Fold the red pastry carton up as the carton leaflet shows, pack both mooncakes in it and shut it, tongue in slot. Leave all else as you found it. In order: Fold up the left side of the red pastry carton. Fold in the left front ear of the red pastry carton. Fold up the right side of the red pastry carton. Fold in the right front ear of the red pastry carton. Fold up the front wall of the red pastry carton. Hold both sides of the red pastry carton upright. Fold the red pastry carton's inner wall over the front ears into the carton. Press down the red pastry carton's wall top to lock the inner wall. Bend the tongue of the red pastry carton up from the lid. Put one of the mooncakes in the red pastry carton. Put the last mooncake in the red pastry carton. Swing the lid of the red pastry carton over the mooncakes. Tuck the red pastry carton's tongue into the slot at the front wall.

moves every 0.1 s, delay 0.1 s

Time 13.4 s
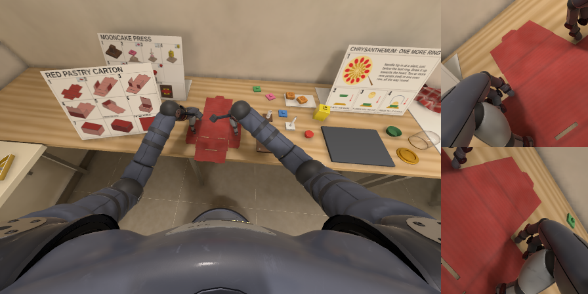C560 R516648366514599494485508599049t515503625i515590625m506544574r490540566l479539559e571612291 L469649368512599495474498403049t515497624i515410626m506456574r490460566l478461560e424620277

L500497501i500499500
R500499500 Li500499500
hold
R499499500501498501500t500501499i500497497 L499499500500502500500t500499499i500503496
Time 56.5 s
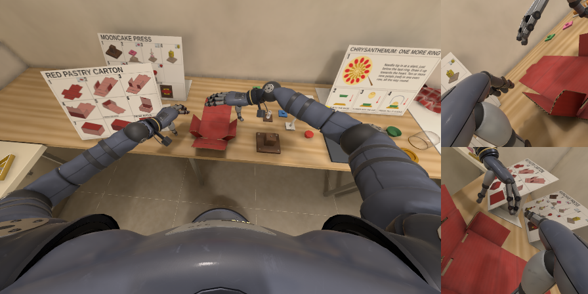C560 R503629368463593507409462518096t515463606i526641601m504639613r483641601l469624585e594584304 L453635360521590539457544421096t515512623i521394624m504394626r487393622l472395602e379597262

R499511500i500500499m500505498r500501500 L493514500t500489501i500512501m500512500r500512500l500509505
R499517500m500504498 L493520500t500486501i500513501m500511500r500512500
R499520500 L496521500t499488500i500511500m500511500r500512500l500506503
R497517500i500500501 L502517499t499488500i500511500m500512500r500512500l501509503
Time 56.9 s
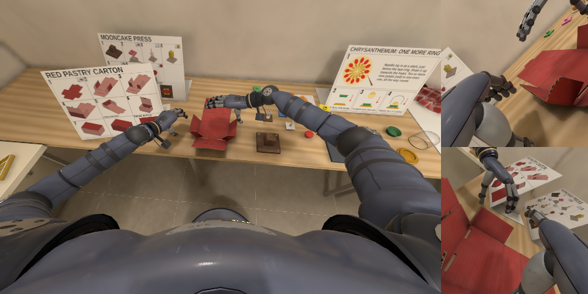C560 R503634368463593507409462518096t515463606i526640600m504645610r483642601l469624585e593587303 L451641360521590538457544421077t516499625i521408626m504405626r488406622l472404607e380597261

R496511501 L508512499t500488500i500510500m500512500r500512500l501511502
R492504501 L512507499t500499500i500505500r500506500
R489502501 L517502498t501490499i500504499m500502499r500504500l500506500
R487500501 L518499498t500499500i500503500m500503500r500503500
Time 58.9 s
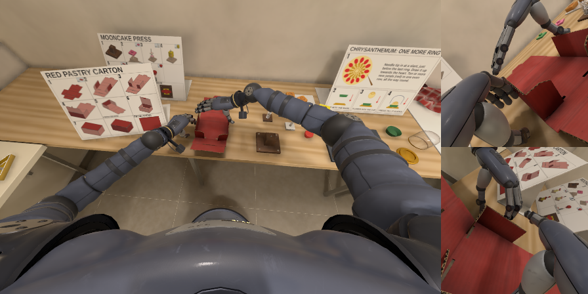C560 R492639369479598504404478518096t515463606i526640601m504645610r483642601l469624585e581583311 L462644358521590539457544421049t515484624i521419626m504422625r488421622l473419609e388607260

R497508500498500488500 Li500502500
R499507500498500491500
R500506500498500494500
R500506500499500495500 Li500501499
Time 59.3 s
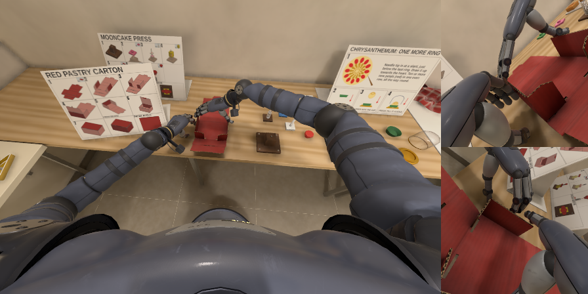C560 R491642369496600500402496518096t515463606i526640601m504645610r483642601l469624585e574577315 L462644358521590539458544421047t515484624i521422626m504422625r488421622l473419609e388607260

R500506500500500497500 L492498491
R500505500m501499500 L480495478
R500505499m501498501 L479495466500499500500
Ri501502497m501497502 L487497460500498500500i500500501
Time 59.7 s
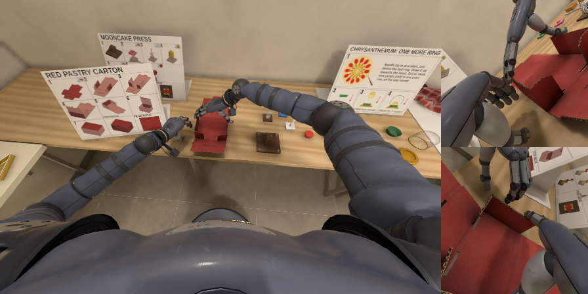C560 R491643369500600500402500518096t515463606i526641601m504646608r483642601l469624585e572576316 L456643349521590539458544421047t515484624i521423625m504422625r488421622l473419609e382604252

Ri501504494m500496503 L494500457500498500500
Ri501501498m500496504 L496501457500497500500
Ri500499502m500496505 L499501456501497500500
L503500456501496500500
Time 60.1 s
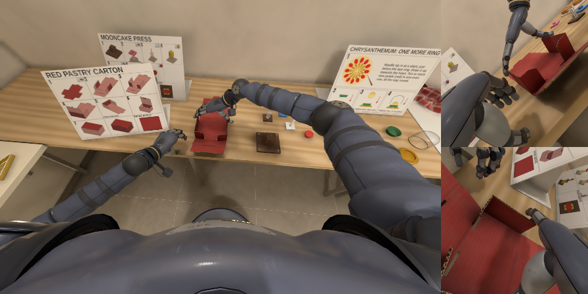C560 R491643369500600500402500518096t515463606i527643598m504646609r483642601l469624585e572576316 L454643330519589541461545420047t515484624i521423626m504422625r488421622l473419609e381603232

L512500459501494499500
L523501464501492499500
L532501471501490500500
L538501479502489500500e564528461
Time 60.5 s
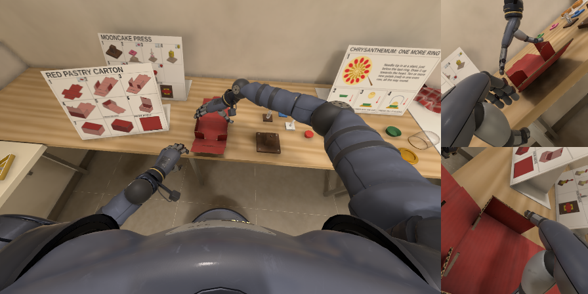C560 R491643369499600500402499518096t515463606i527641600m504646610r483642601l469624585e573576316 L461642316516588544469547417047t515484624i521423626m504422625r488421622l473419609e390608216

L543500487502490500500e568525470
L545499494502492499500e570521479
L539499500501494499500
L530499503501496500500e540510498
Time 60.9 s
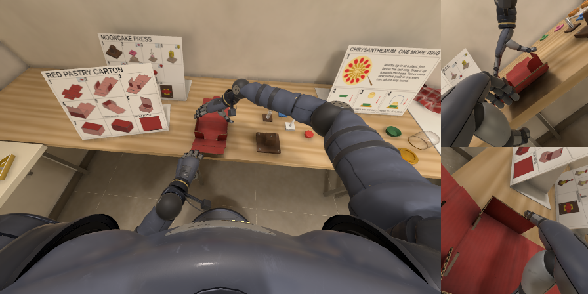C560 R491643369499600500402499518096t515463606i527641600m504646610r483642601l469624585e572576316 L480642311510587549483550415047t515484624i521423626m504422625r488421622l473419609e425620201

L518499503500498500500e519505503
L507500501e506502503
Le500501501
L500501500500500500500
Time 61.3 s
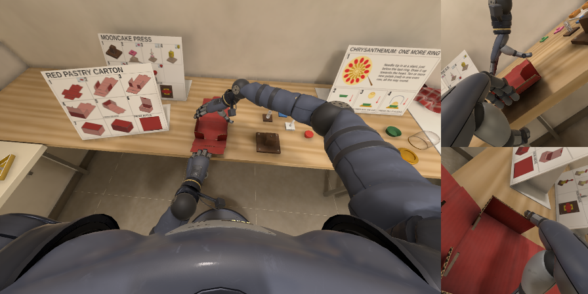C560 R491643369499600500402499518096t515463606i527641600m504646610r483642601l469624585e573576316 L485642312509587549484550415047t515484624i521423626m504422625r488421622l473419609e430622202

hold
hold
R500505500499500500500 L501497506500499500500e498504509
R499506500499500499500 L504493515500498500500e499510522
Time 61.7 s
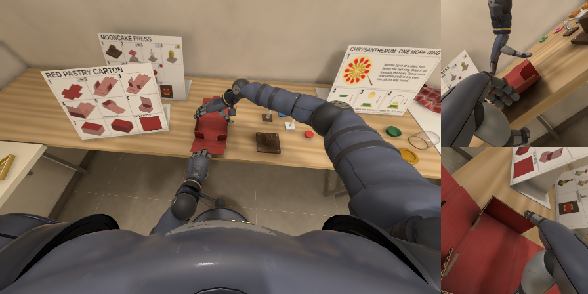C560 R491643369500600500402500518096t515463606i527641600m504646610r483642601l469624585e572576316 L485641312509587549485550415047t515484624i521423626m504422625r488421622l473419609e430622203

L505488521500498500500e497513532
L504485522e493513537
L503485526m500496501e495512541
L503486533m500495501e499512547
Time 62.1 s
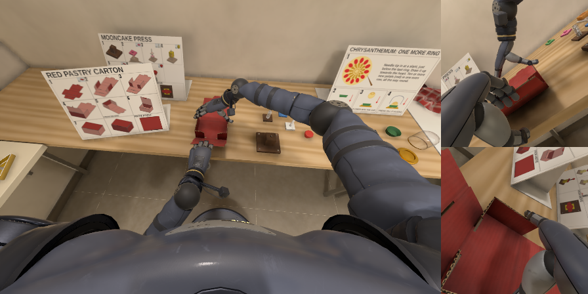C560 R491643370501600500402501518096t513463606i527641600m503645611r483642601l469624585e571576317 L487634321508586550487551415046t515484624i521423626m504425625r488422622l473419609e429628218

L503489538m500495501e496510554
Ri500500499m502502496 L503495540e498506552
Rm502505493 L503499538e503503542
Ri500501498m503505493 L503497533m500501500e502501536
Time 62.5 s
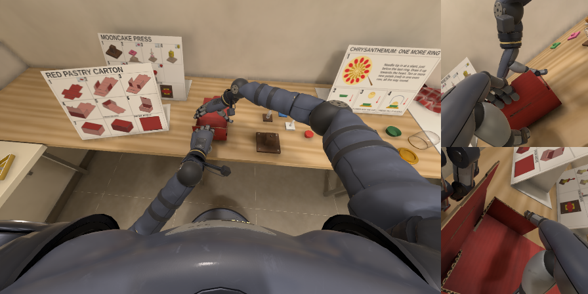C560 R491643369501600500402501518096t514463606i527640601m505647608r483642601l469624585e571576316 L488631337508587550486550415048t515484624i521423626m504420626r488422622l473419609e429630237

Ri500505494m500501499 L503500528e495498534
Ri499505494m499497504 L502505526m500501500e494497529
R501502500i499505494 L502510522498500500500e499497522
R501497499500501502500i500502497m499497503 L502513518494500501500
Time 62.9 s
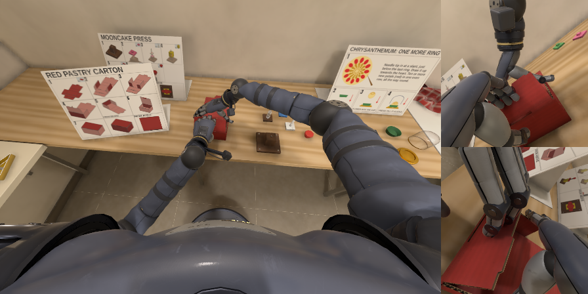C560 R491643369501600500402501518096t514463606i526644596m505647608r483642601l469624585e571576316 L489632348508587549486549414046t515484624i521424626m504422625r488422622l473419609e428630250

R502495499i501499501 L501514513491500501500i500498500
R500501501500500500500i501496505 L500499499501500500500
Ri502492508m500499502 Li500497500
Li499497500
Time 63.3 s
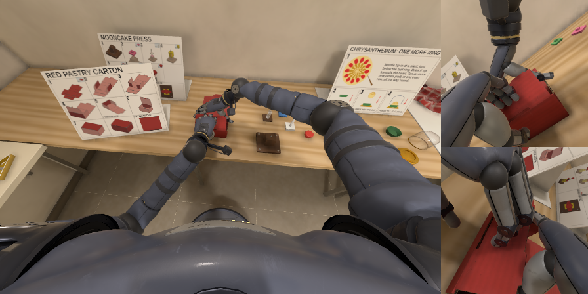C560 R491643369501600499402501518096t515463606i526643598m504646609r483642600l469624585e572576316 L489633349507588547486547413046t515484624i521423625m504423625r488422622l473419609e428629252

Ri500498501m500498503r501498501 Lm500499501
Ri500502498r501499501
Ri499503497 Li500498500
Ri499502498m499498500 L500501501499500500500m500498500
R501501501500500501500i500501500m499501498r500499501 L500505503497500500500
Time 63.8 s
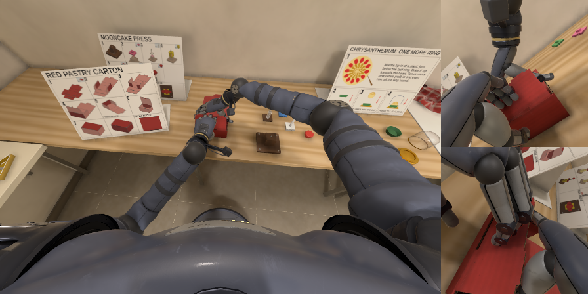C560 R491643369501600500402501518096t515463606i526640600m504646610r483642601l469624585e572576316 L489633349507588547486548413047t515484624i520422625m504423626r488422622l473419609e428629251

R502501501501500502500m500502497r499499501 L500509506495500500500
R501498501i500499501m500501498 L500511507493500501500
R501496501500500501500m501499500 L500513506491500502500
Ri503501499m500499502r499499500 L500516506488500502500i501500501e498495521
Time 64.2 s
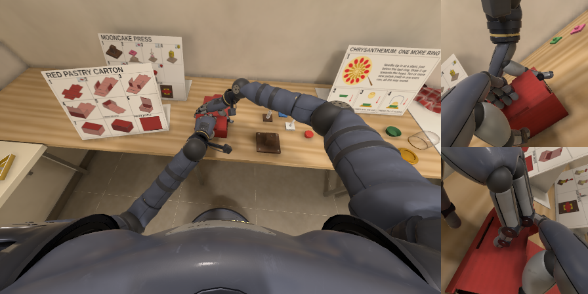C560 R491642370500600500402500518096t515463606i525641600m504647608r483642601l469624585e572576316 L489634350507590543486544411047t515484624i520422625m504422625r488422622l473419609e429629254

R499499499i506500499 L500519506486500503500e493492527
Ri509500500m500497505r501501499 L499522505485500503500e497493524
Ri510500498 L500523504485500503500m500499502
Ri501500500m500495505 L500513502490500502500i500501500
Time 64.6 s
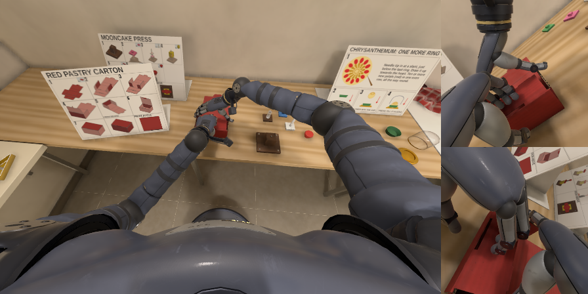C560 R491641369499600500402499518096t515463606i530641600m504647609r483642601l469624585e573576316 L489640352504596526485527405049t515484624i521421626m504420625r488422622l473419609e428626264

R500500500500500500500i496499501m500498501 L500500500500500500500
Ri494499501m500504495 Li500503500m500502500
Rm500505494
Ri498500500m500505493
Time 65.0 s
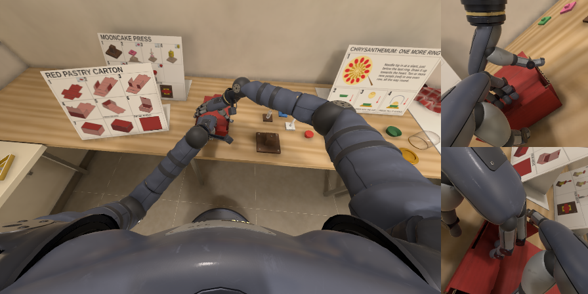C560 R491641369499600500402499518096t515463606i527640600m504648608r483642601l469624585e573576316 L489640352504597525485525404049t515484624i521421626m504420626r488422622l473419609e428626264

Rm500498501 Li500503499m500503499
Rm500496503
Rm500496505 Lm500503499
Rm500495506 L500503499498500500500i499501500
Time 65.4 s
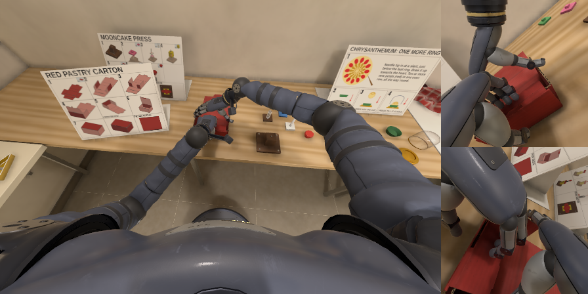C560 R491641369499600500402499518096t515463606i526640600m504648606r483642601l469624585e573576316 L489640352504597525485525404047t515484624i521423625m504422626r488422622l473419609e428626264

R499500500m500494507 L500506498495500501500
Rm500492508 L500506498
R500501500500500499500m500490508 L500504498497500501500
hold
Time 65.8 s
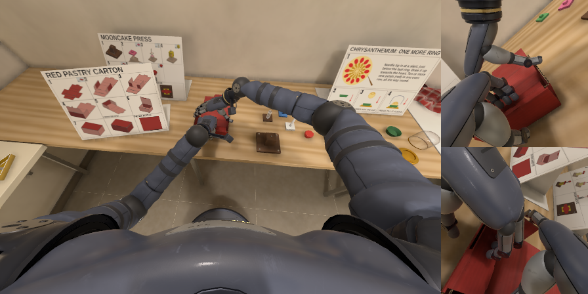C560 R491641369498600500402498518096t515463606i526640600m504646610r483642601l469624585e573576316 L489641352504598521485521404047t515484624i521422625m504422625r488422622l473419609e429626265

Rm500496502 Lm501502500
Rm500501497 Li500501501
Rm499506493 Lt500499500i500500501r500502500l500502500
R500502501500501500500m499509490 L500504502498503500500t500495500m499500500r500505500l500505500
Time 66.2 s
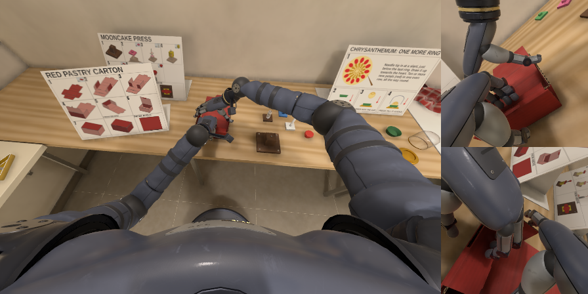C560 R491641369499600500402499518096t515463606i526640600m504641613r483642601l469624585e573576316 L489641351503598520485520403047t515484624i521423625m504422625r488422622l473419609e429626265

R501504502500503500500m499509492 L501507506495507501500r500505500l500505500
R501506502500503500500m500502500 L500509504493507502500i500500499r500505500l500505500
R500500500500499500500m501497504 L500499499501499500500t500496500r500505500l500505500
Rm501495505 L500496498r500501500l500505500
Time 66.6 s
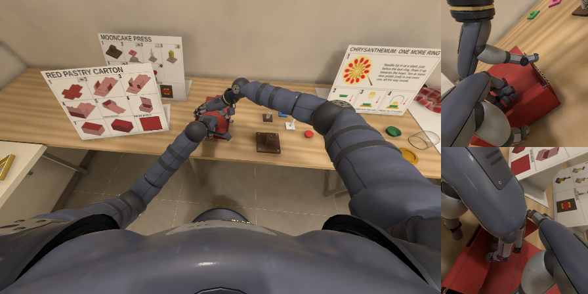C560 R491642370500600500402500521096t516463606i526640600m503651604r483642601l469624585e573576316 L489643353503599514477515404043t516480624i520422626m504422625r488427622l473425609e428625269

Rm501495505 Lt499497500l500505500
Rm500494506 Lt499497500r500499500l500505500
Rm500492507 L500501500t500497500l500505500
Rm499492507 Lt500497500l500505500
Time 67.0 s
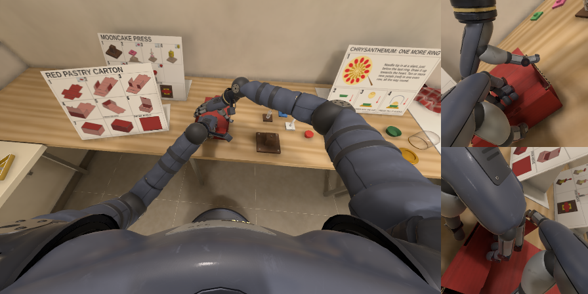C560 R491641369500600500402499519096t516463606i526640600m505646609r483642601l469624585e573576316 L490642352503598518481518404039t515476624i521422625m503422625r487427622l472432609e428625267

Rm499493506 Lt500497500l500505500
R500503502500501500500m499497503 L499504500496502500500t500497500l500505500
R501506504500503501500m499502499 L499509499492505501500t500497500l500505500
R502507504m499505495 L499510499491505502500t500497500i501500500l500505500
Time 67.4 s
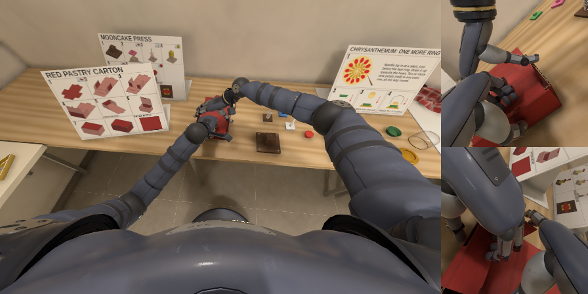C560 R491641370499600501402499520096t516463606i526640600m504642613r483642601l469624585e573576316 L489643352503599514478515403036t515472624i521422625m503422625r487427622l472438609e427625269

Rm499507492 L499508498492503502500t500497500l501500500
L499507497493502502500t500497500l500499500
Rm501499501 L500507497492501501500t500497500l500499500
R499504500500500501500m501496504 L500505498494500501500t500497500i500500501
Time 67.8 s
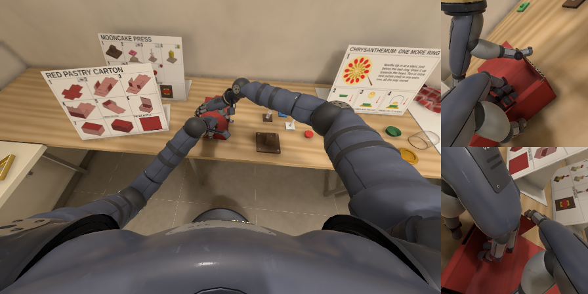C560 R491642371499600500402499522096t517463606i526640600m503649606r483642601l469624585e572576316 L489645351501600505474505404033t515469624i521421625m503422625r487427622l473439609e427624272

Rm501495505 L500505498t500497500
Rm501493507 Lt500497500i499500500
Rm501492508 Lt500497500
Rm501492508
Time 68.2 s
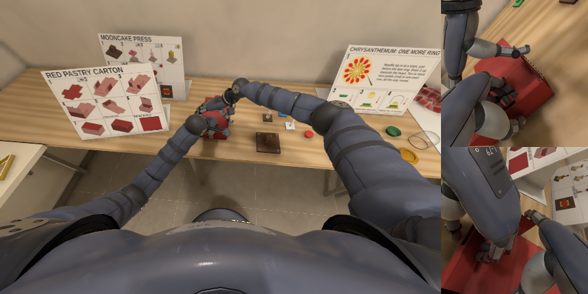C560 R491642371499600500402499522096t517463606i526640600m504647608r483642601l469624585e572576316 L489645351500600501473501404030t515466624i521419626m503422625r487426622l472438609e428623273

Rm500493506 Lt500497500m501500500
Rm499495504
Rm499499500 Lt499497500
Lt500495498i500504500m500503500l501486500
hold
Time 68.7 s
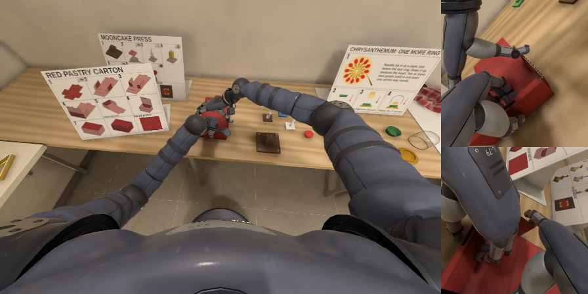C560 R491642371499600501402499522096t517463606i526640600m504644611r483642601l469624585e572576316 L489645351500600501473501404028t515463625i521419625m504421625r487426622l472437609e428623273

R500504500m500502498 Li500505500r500502499
Rm500503497
Rm500503496
Lr500501500
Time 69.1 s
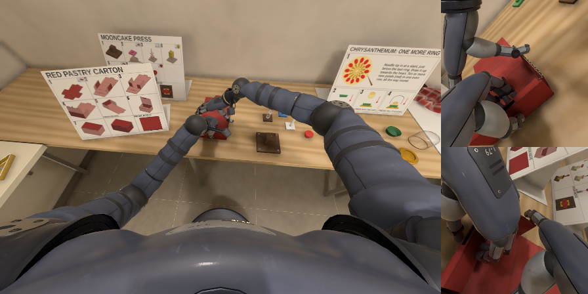C560 R492642371500600500402500522096t517463606i526640600m504647608r483642601l469624585e572576316 L489645351500600501473501404026t515462624i521420625m504422625r487426621l473424609e428623273

Rm499500500
Rm500498503
hold
R500501501500500500500m500496504 L500500501500500500500
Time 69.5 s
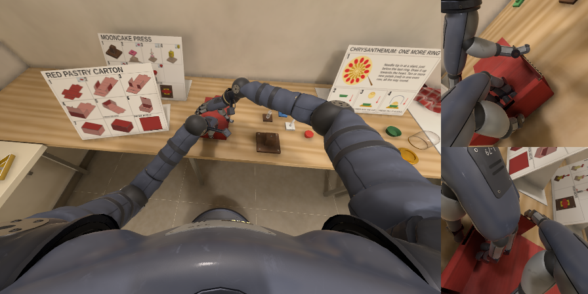C560 R491642371500600500402500522096t517463606i526640600m504647608r483642601l469624585e572576316 L489645351500600501474501404026t515462624i521420625m504422625r487426621l473424609e428623273

Rm500495505
Rm500493506 Lt501495499
Rm500492506 L500501500t501493498i500504500
Lt501492497i500505499m500503499
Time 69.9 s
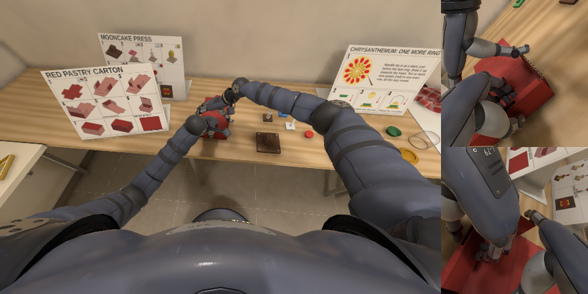C560 R491642371500600500402500522096t517463606i526640600m504644611r483642601l469624585e572576316 L489645351500600501473501404026t515462624i521420625m504422625r487427621l473424609e428623273

Rm499496502 Lt501491497
R500503499m499499501 L500502500499500500500t501490496i500506499m500504499r500502500
R500505497499499501500m499501499 L501503499t501489496
R500507497499499502500m500503498 L501504499498500501500t501488496i500507500
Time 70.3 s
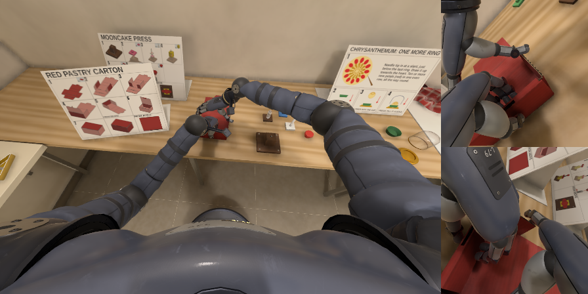C560 R491642371500600500402500522096t516463606i526640600m503644611r483642601l469624585e572576316 L489645351500600501473501404025t516462623i521421625m504423625r487427621l473424609e429623273

Rm501503498 Li500508500
Rm502502500 Lt502488495m500505499
Rm503500501 Lt502487495i500509499
Rm503497503 Lt502485495i500510499m500506499
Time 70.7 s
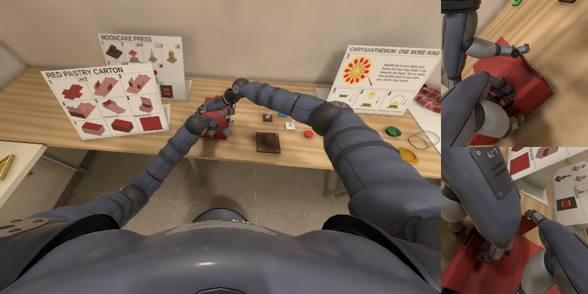C560 R492642370500600500402500521096t515463606i526640600m505648608r483642601l469624585e572576316 L489646351499600500474500404024t515461623i521421625m503423625r487427621l473424609e429623273

Rm502497502 Lt502485494
Rm501499500 Lt503484494i500510499
Rm499500499 Lt503483493i500511499r501502500
Rm498500499 Lt503482492i500512498
Rm496498501 Lt503481492m501507499
Rm497497502 Lt503480491i500513498
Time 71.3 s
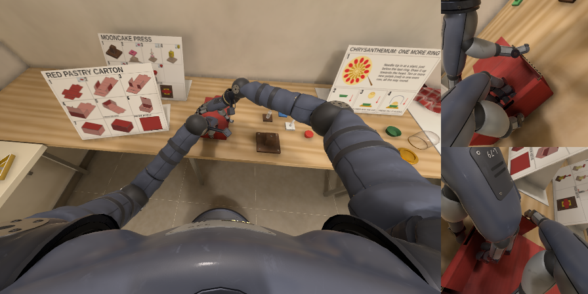C560 R492642370500600500402500521096t515463606i526640600m504647608r483642601l469624585e572576316 L489645351499600500474500404023t515460623i521422625m503423625r488427622l473424609e429623273

Rm499497503
Rm500496504 Lt503478490i500514498m500508498
Rm502496505
Lt504476489i499515498l500501500
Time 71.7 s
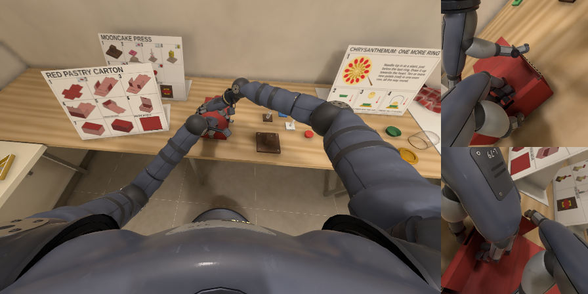C560 R492642370500600500402500521096t515463606i526640600m503645610r483642601l469624585e572576316 L489646351499600500474500404022t516460623i521422625m504423625r488427622l473424609e429623273

Rm503497504
Rm503497503 Lt504475488i500516497m501509498
Lt504474487i500517497
R500506499
Lt504472486i500518497m500510498l500501500
Lt504471485i500518496m500510497r500502499
hold
Lt505470484i499519496m501511497r500503499l500501500
Lt505469483i499520496r500505499
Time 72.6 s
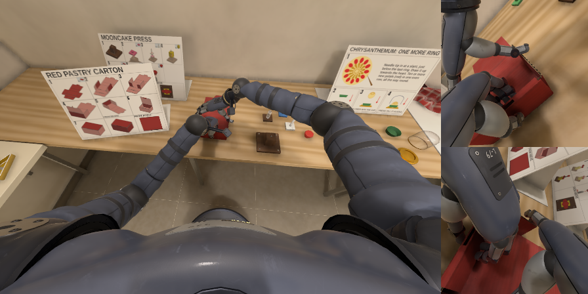C560 R492642371499600500402500522096t515463606i526640600m506645611r483642601l469624585e572577316 L489646351499600500474500404021t516459623i521423625m504424625r487428622l473426609e429623273

hold
Li500520496r500503500
hold
hold
Lr500502500
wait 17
L500501501500500500500
hold
hold
hold
L500501501500500500500
hold
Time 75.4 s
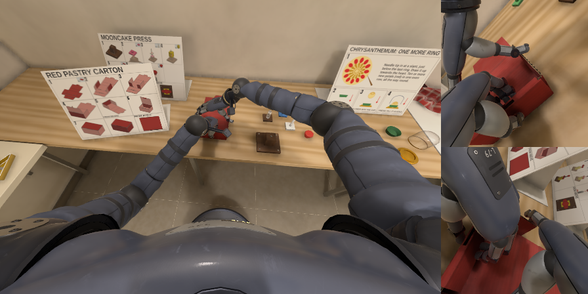C560 R491642370499600500402500522096t515463606i526640600m506645611r483642601l469624585e572576316 L489646351499600501474501404021t516459623i521423625m504424625r487428622l473426609e429623273

hold
Lt504470484m500511497r501502499
Lt503478490i500514498m500508498r500501499
R499505499 Lt501493498i500504500m500502500r500501500
R498505499 Lt500501500i500499500m500499500r500499500l500499500
R497505499 L500501501t500502500i500498500m500498500r500498500l500497500
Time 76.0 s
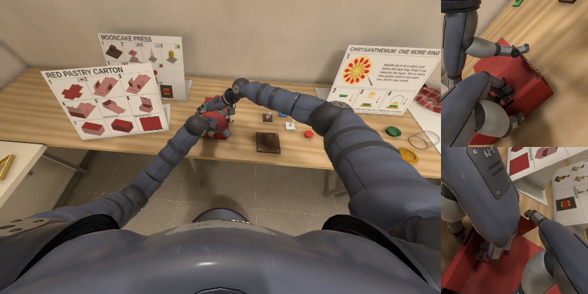C560 R491642370499600500402500522096t515463606i526640600m506645611r483642601l469624585e572576316 L489645351500600501474501404022t516460623i521422625m504424625r487427621l473426609e428623273

R496504499 Lm500498500r500497500l500499500
Lr500498500l500502500
Rm497502497 Lr500500501
Rm495505494 Lr500503500
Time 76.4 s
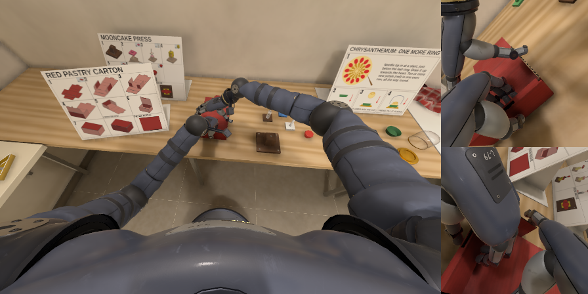C560 R490642370500600500402500521096t515463606i526640600m507644612r483642601l469624585e572576316 L489645351500600501474501404028t516463624i521419625m504421625r487425621l473426609e429623273

Rm494505493 Lt500499499
Rm499501498
R500500501500500500500m502498502
L500500500r500502500
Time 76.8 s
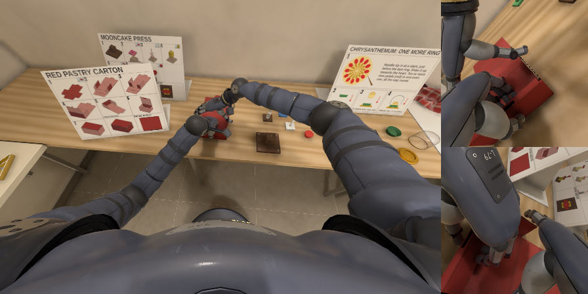C560 R490642370500600499402500521096t515463606i526640600m501648606r483642601l469624585e571576316 L489645351499600501474501404028t516463623i521419625m504421625r487426622l473427609e429623273

R499501500
Rm501499501 L500500500r500502500
Lt500498500
Lr500502500
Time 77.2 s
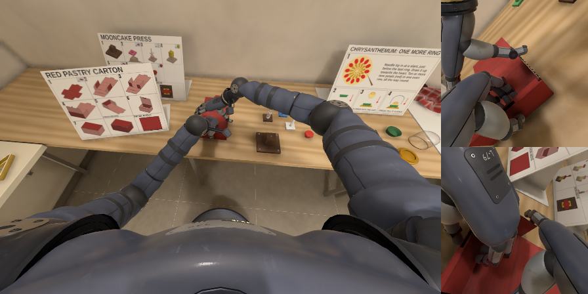C560 R491642370500600499402500521096t515463606i526640600m504645609r483642601l469624585e571576316 L489645350499600501474501404028t516463623i521419625m504421625r487427622l473427609e429623273

R499502500 L500502500
R498502500501500502500 L501503500r500503500
R498502500 L501503500499500499500t500497499
Lm500502500r500502499
Lm500504500
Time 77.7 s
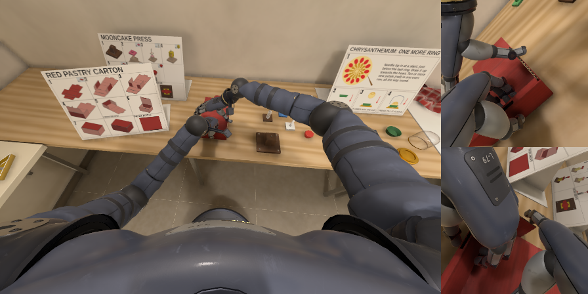C560 R490642371499600500402499521096t515463606i526640600m504645609r483642601l469624585e571577316 L489646351500600501474501404028t516463623i521419625m504421625r487428622l473427609e429623273

L500501500i500502500m500506500
Lt501498499m500506500
Li500504500m500506499
hold
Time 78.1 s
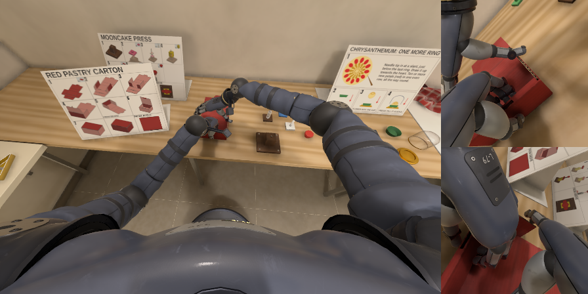C560 R490642370499600500402499522096t515463606i526640600m504645609r483642601l469624585e571577316 L489646350500600500474500404024t516462623i521421625m504425626r487429621l473427609e429623273

Li500503500m500505499r500499501
Li500503500m500505499
hold
Lm501505499
